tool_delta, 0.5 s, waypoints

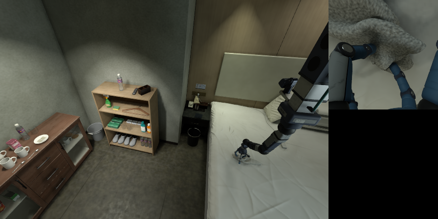R 898 1509 1092, 0 100 -1, -91 0 42, 41, tips 0 -28 146, 114 0 129, 0 29 146, -115 0 129. Base. Camera 1529, 0 60 80, 100 0 0

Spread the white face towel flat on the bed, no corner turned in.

R500500500500500500484t500510500i500500500m500493500r501500500 B499500500
